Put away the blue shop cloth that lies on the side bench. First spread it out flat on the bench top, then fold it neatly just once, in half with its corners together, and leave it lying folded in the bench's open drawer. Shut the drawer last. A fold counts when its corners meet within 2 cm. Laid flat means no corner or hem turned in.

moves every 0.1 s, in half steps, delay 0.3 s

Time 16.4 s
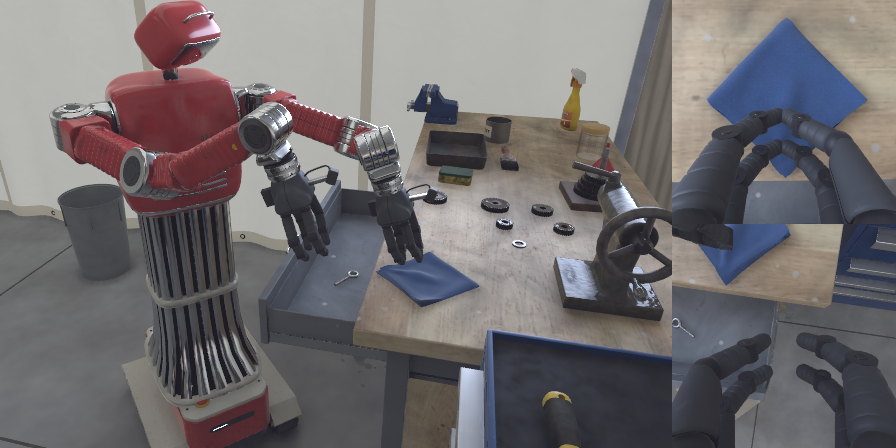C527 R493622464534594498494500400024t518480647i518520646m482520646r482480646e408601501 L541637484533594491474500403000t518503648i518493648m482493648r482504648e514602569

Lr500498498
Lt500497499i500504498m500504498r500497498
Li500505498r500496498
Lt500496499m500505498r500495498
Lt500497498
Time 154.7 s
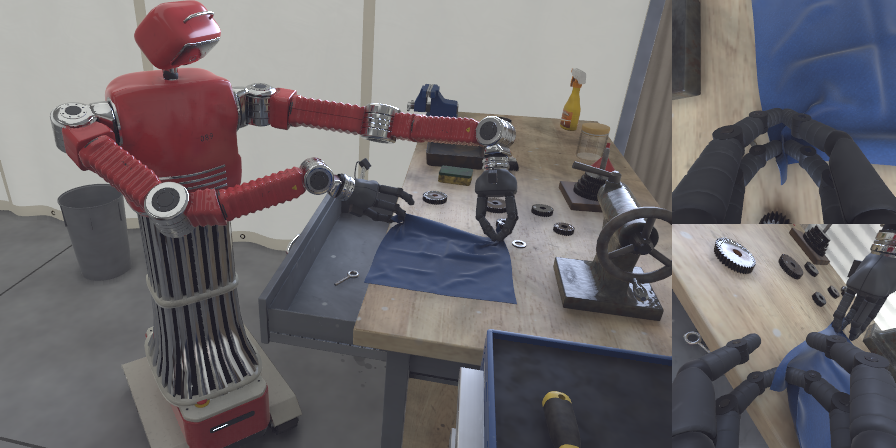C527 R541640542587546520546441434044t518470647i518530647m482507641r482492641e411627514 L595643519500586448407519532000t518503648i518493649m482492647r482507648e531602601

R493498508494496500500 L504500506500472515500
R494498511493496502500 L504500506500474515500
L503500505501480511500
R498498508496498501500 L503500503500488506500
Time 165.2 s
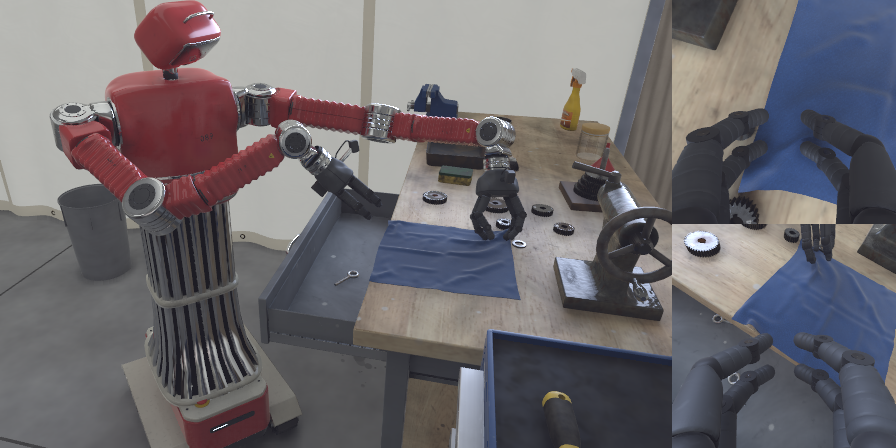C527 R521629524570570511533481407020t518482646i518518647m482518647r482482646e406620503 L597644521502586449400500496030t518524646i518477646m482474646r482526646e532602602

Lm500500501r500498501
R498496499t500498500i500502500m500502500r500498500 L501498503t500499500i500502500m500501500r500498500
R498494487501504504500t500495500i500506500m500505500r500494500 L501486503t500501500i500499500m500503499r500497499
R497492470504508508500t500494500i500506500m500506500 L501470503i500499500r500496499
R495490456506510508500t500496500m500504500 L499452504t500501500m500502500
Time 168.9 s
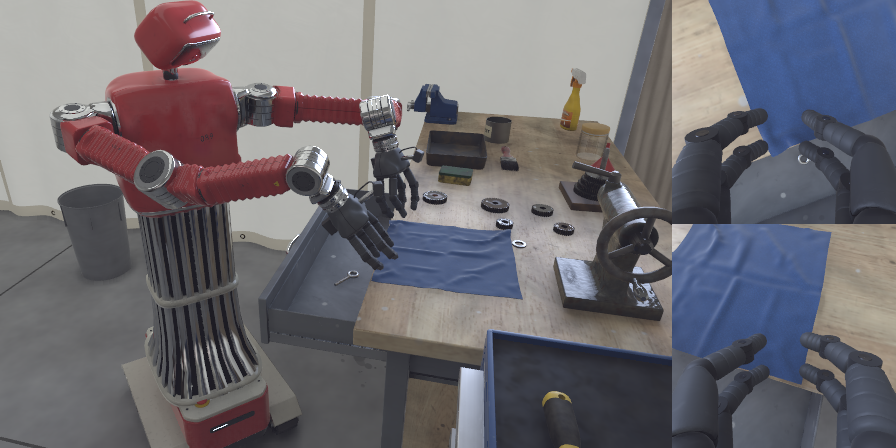C527 R528638485565576505508500400032t518476647i518524647m482524647r482476646e413607508 L542639540528594481442500418032t518524646i518476646m482476647r482524646e535603630

R499510502 L499510502
hold
hold
Rt500502500i500498500m500498500r500501500 Lt500499500i500501500m500501500r500499500
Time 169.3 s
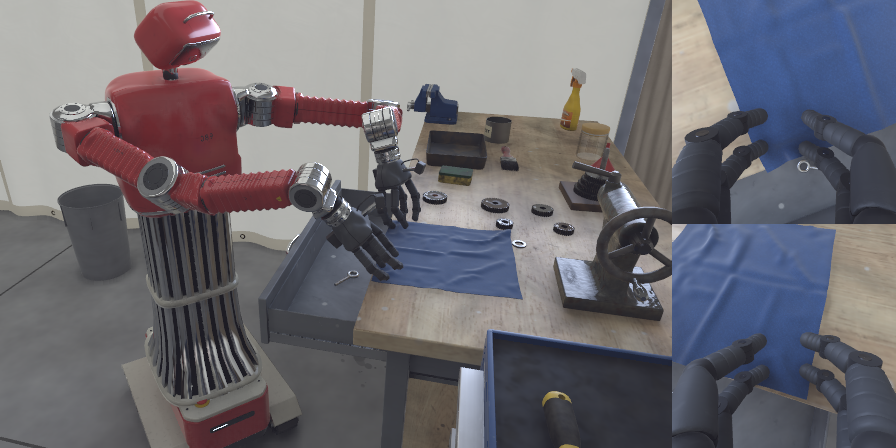C527 R530643485568573505508500400032t518476647i518524647m482524647r482476646e413611509 L543644539527594480442500418032t518524646i518476646m482476647r482524646e534605631

R499498502t500505500i500495500m500495500r500504500 L498500499t500496500i500505500m500505500r500495500
R500498506 L497500497t500496500
R501498509t500505500i500495500m500494500r500504500 L497500495t500496500i500505500
R502498507t500505500i500495500m500494500r500504500 L497500495t500496500i500505500m500505500r500495500
R502498507t500505500i500495500m500494500r500504500 L497500495t500496500i500505500r500496500
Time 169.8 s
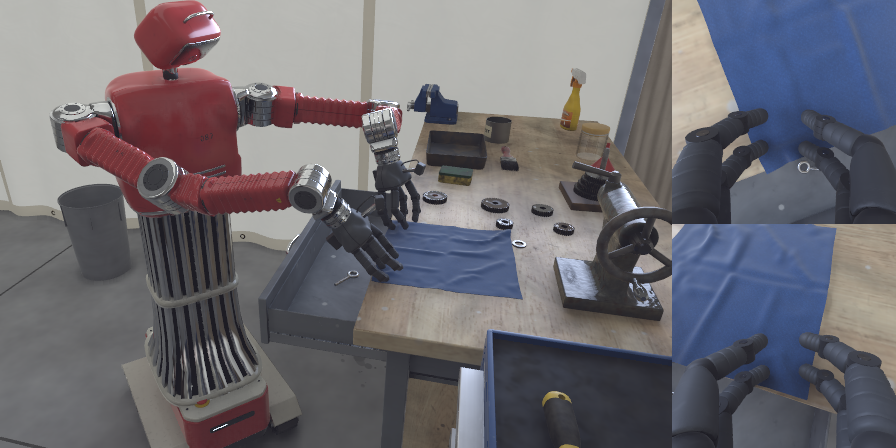C527 R530644485568573505508500400028t518478647i518522647m482523647r482477646e413611509 L543645539528594480442500418029t518523646i518477646m482477646r482523646e534605631

R502498507t500505500i500495500m500494500r500504500 L497500495t500496500i500505500m500504500r500496500
R501498509t500505500i500495500m500494500r500505500 L497500495t500496500i500505500m500504500r500496500
R501498509t500505500i500495500m500494500 L497500495t500496500i500505500m500504500r500496500
R500498506t500505500i500495500m500494499r500505500 L498498493t500496500i500505500m500504500r500496500
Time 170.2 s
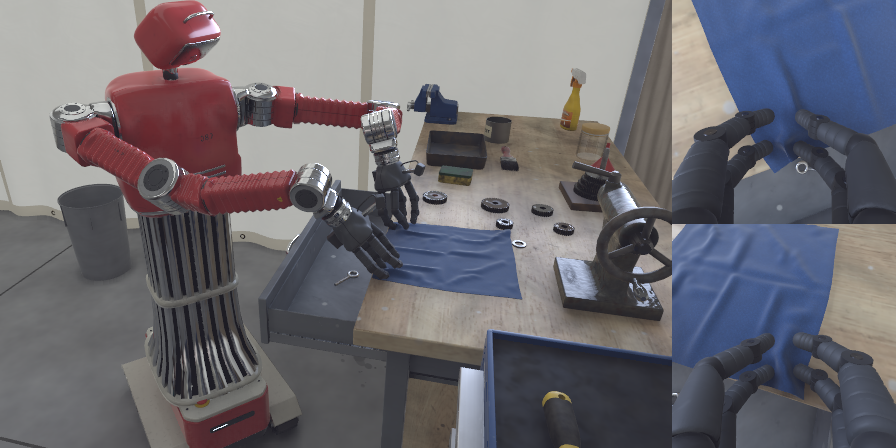C527 R530644487568573505508500400015t518485647i518516647m482516647r482482646e413611509 L543645538528594480442500418018t518517646i518484646m482481646r482517646e534605629

R500498506t500505500i500495500m500494499r500505500 L497498495t500496500i500505500m500504500r500496500
Rt500505500i500495500m500494500r500505500 L499498497t500496500i500505500m500504500r500496500
R501498503t500505500i500495500m500495500r500505500 Lt500496500i500505500m500504500r500496500
R501500503t500505500i500494500m500495500r500505500 Lt500496500i500505500m500504500r500496500
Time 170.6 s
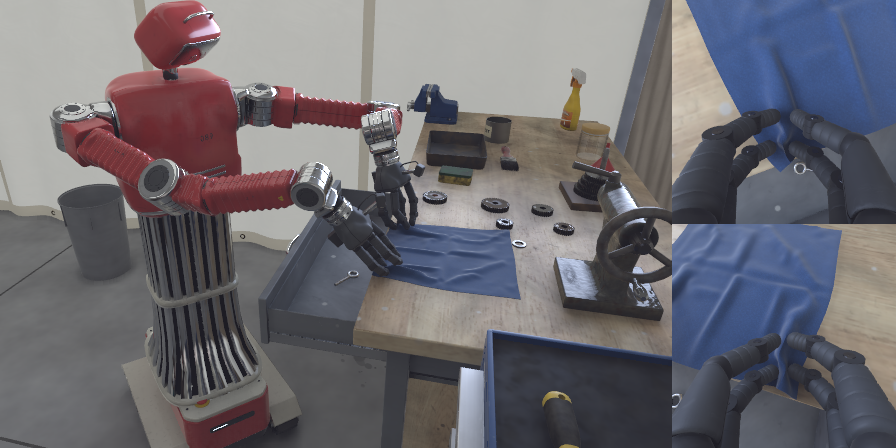C527 R531644488568573505508500400003t518491647i518510647m482510647r482487646e413612509 L543645536528594480442500418007t518512646i518489647m482485646r482513646e534606628

Rt500506499i500493499m500494499r500506499 L500500500t500496500i500505500m500504500r500496500
Rt500504499i500494498m500495499r500503499 L500502500t500495500i500506499m500504500r500496500
Rt500507497i500489495m500490496r500510496 Lt500494500i500506499m500504500r500495500
Rt500512494i500481491m500483492r500517492 Lt500493499m500505500r500495500
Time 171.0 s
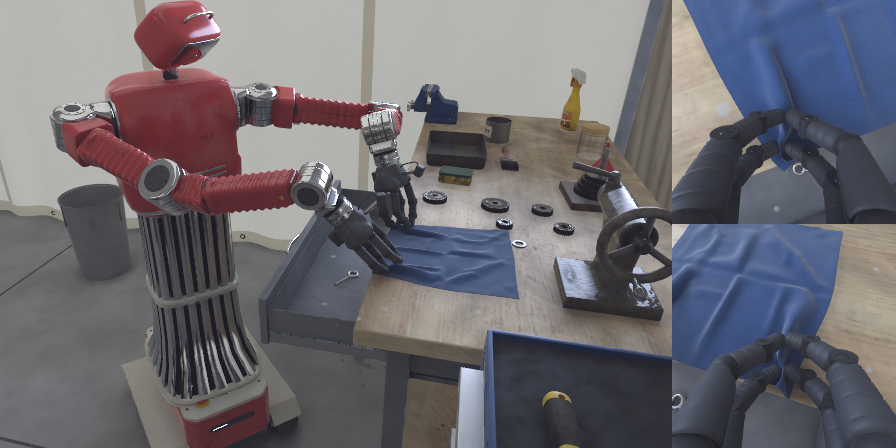C527 R531643488568573505508500400000t518495648i518508648m482507648r482490647e413612510 L543645536528594480442500418000t518508647i518494647m482489646r482509646e534606627

Rt500517491i500475486m500476487r500525488 Lm500506500r500494500
Rt500518490i500474485m500475486r500525487 Lm500507499r500493499
Rr500525487 Lt500491496i500514494m500510496r500490496
Lt500485493i500522489m500518491r500482491
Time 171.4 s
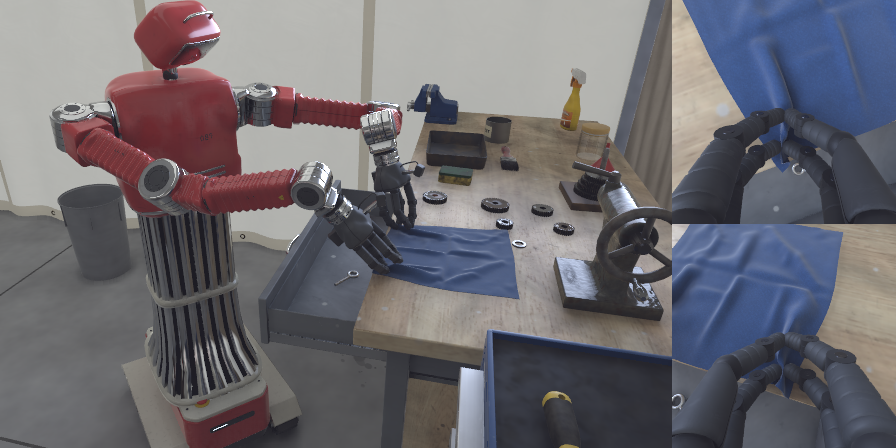C527 R531643488568573505508500400000t518496648i518507648m482506648r482490648e413612510 L542644536527594480442499418000t518506648i518494649m482490647r482507647e534606627

Rt500517491 Lt500480489i500528483m500525486r500475485
Lt500481490i500528484
R500496500 L501498503r500476486
R501480498501500498500 L503484503
R501462496 L503464503
R499446496499498496500 L503446505501498498500t500483491i500526486m500522489r500478488
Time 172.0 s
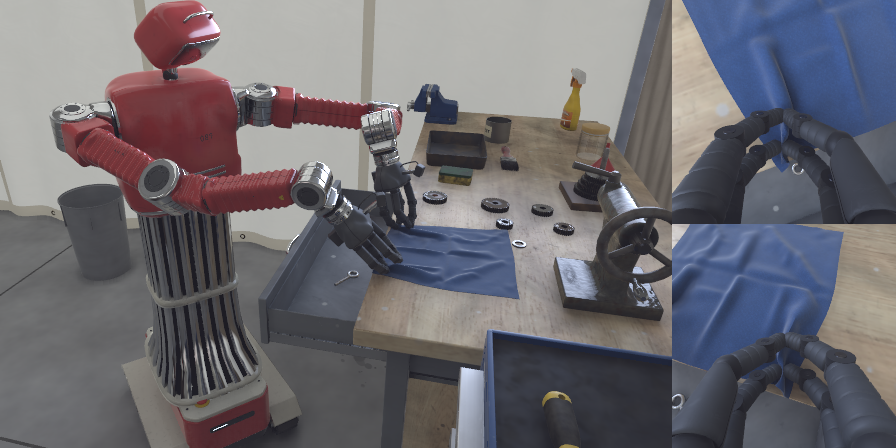C527 R531643489568573505508500400000t518496647i518506648m482506648r482490648e413612510 L542644536527594480442499418000t518504648i518494649m482491647r482506647e534606627

R499442496500498494500 L502442507t500482490i500528484m500524487r500476486
R499450496 L504452506
R501462496 L503462503
R501478498501498498500 L501478504
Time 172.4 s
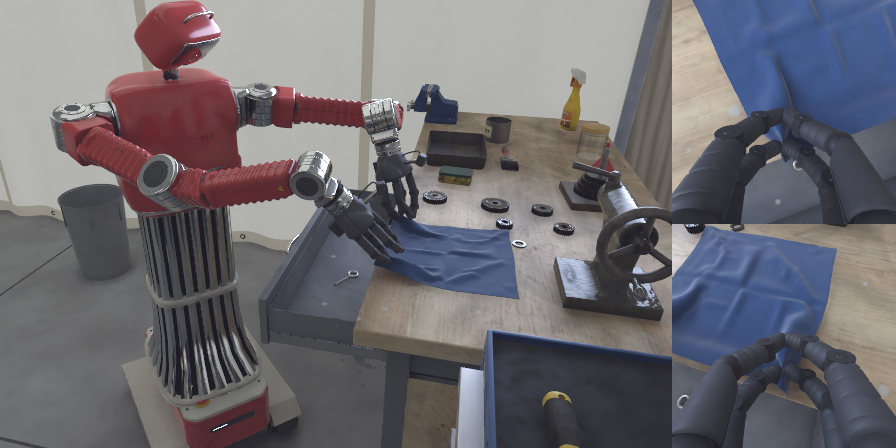C527 R531636488569572506509500400000t518496647i518506648m482506648r482490648e414609509 L543637536528594480443500418000t518504648i518494649m482491647r482506648e535604627

hold
R498496499498500499500
hold
hold
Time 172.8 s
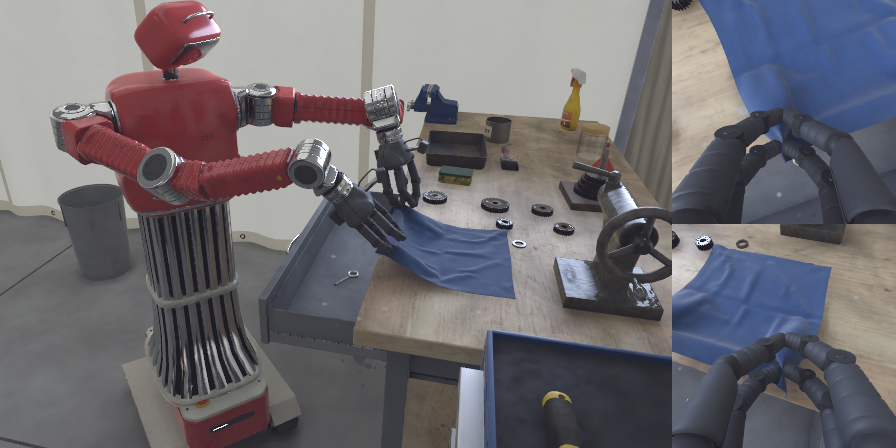C527 R531630487571570507510501400000t518496647i518506648m482506648r482490648e414605509 L544631537528594481443500418000t518504648i518494649m482492647r482506647e535601625

hold
hold
hold
hold
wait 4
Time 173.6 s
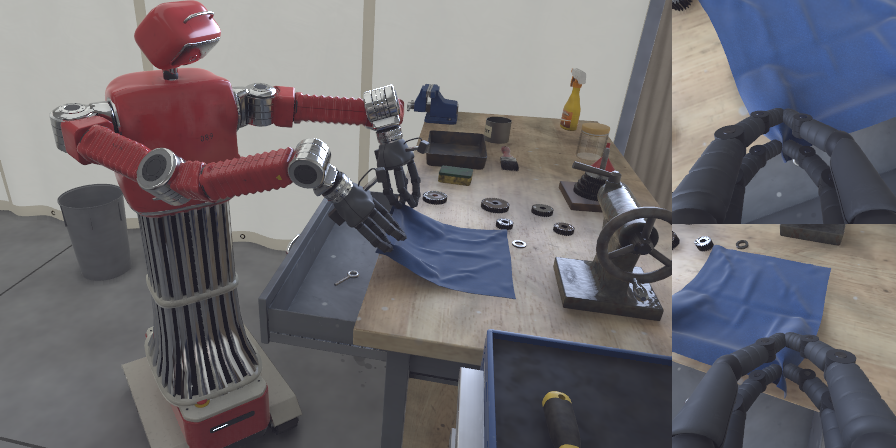C527 R532630487571570507509500400000t518496647i518506648m482506648r482490648e414605509 L544631537528594481443500418000t518504648i518494649m482492647r482506647e535601625

hold
hold
hold
hold
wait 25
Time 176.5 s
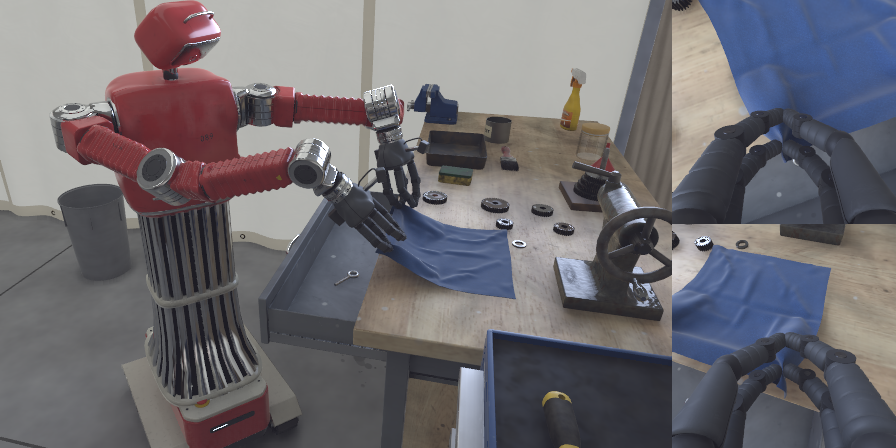C527 R532630487571570507509500400000t518496647i518506648m482506648r482490648e414605509 L544631537528594481443500418000t518504648i518494649m482492647r482506647e535601625

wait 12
R498496499 L501496503
R498482499501500498500 L501482503
R500462500500500494500 L502462501
R503432499499500491500 L504432499
R504410499500500487500 L509412499
R506396502500500485500 L509398499e499446477
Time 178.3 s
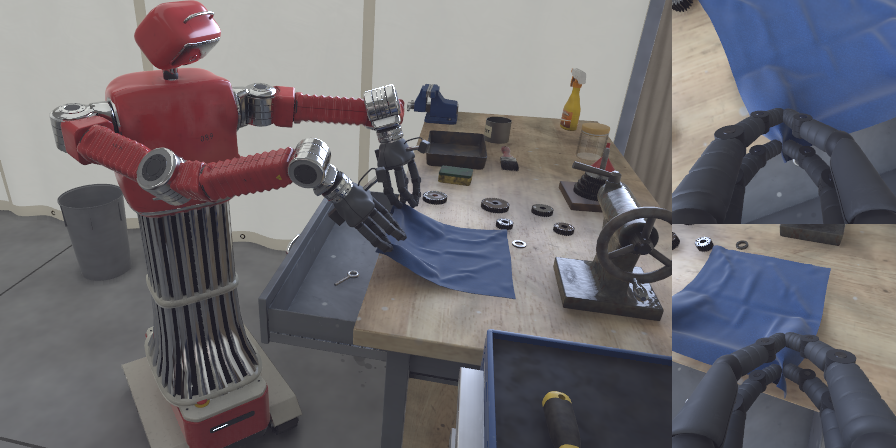C527 R532629487571570507509500400000t518496647i518506648m482506648r482490648e414605509 L544630537528594481443500418000t518504648i518494649m482492647r482506647e535601625

R504392499500500485500 L507394498e497424484
R499390502500500485500e501470504 L504388501e493414489
R492388506500500487500e494454494 L497388503e486414491
R485392508501500492500e489444490 L487390506e483416493
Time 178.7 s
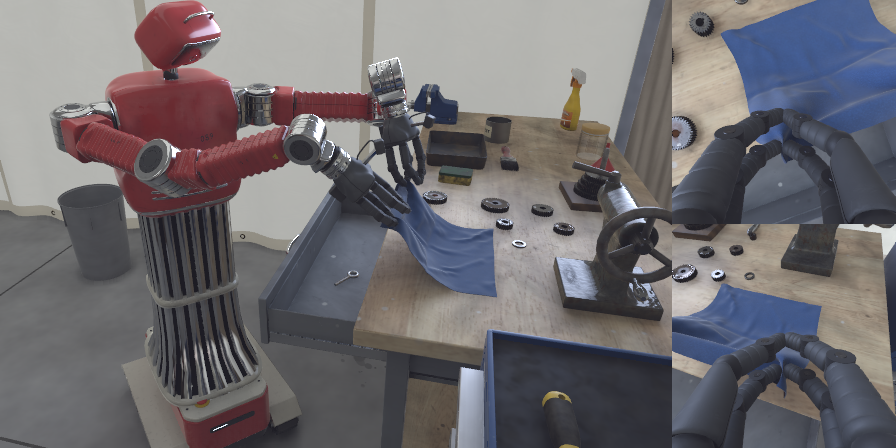C527 R533612487577564507509500400000t518496647i518506648m482506648r482490648e414599508 L546614536528594481443500418000t518504648i518494649m482492647r482506647e535594621

R476388509499502496500 L479392508e480416498
R466398514501502498500 L468396515e475418505
R461404517 L462406515500502500500e473420506
R455430515498500512500 L453430514e475434513
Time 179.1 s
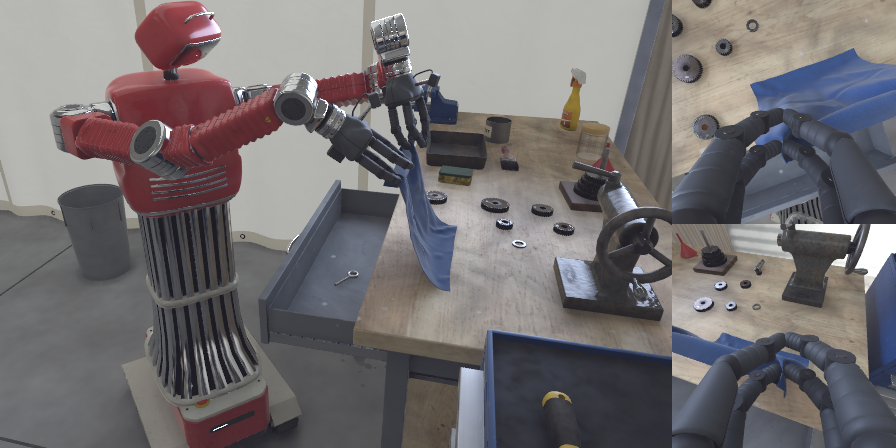C527 R532589487582557507509500400000t518496647i518506648m482506648r482490648e413588507 L545591536528594481443500418000t518504648i518494649m482492647r482506647e533576618

R451462516498500525500 L446460516e479450520
R449486521498500533500 L443486520e483464526
R445498520497500537500 L439498520e485470527
R441502521496500539500 L433504520e491482522
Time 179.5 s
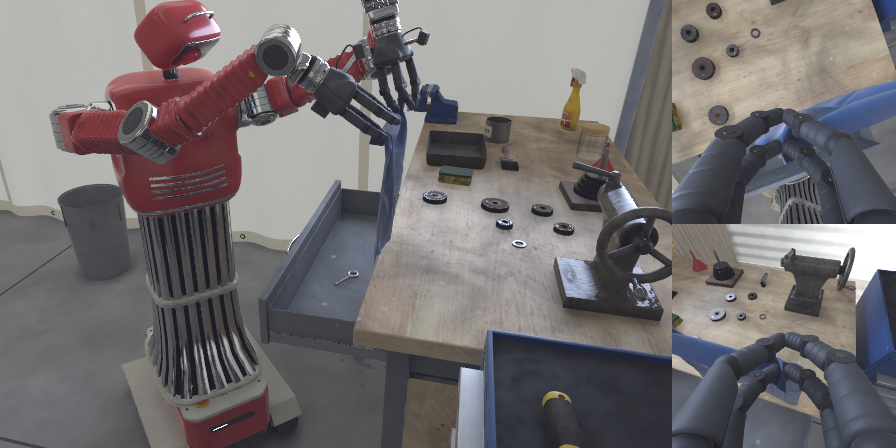C527 R524570490580559506508500400000t518496647i518506648m482506648r482490648e410579505 L537572538528594480442500418000t518504648i518494649m482492647r482506647e527559620

R441506521498500539500 L432506522e495490515
R443512520498500539500 L435512519
R446520516497500535500 L440518516
R448534517497500528500e487514481 L442532517
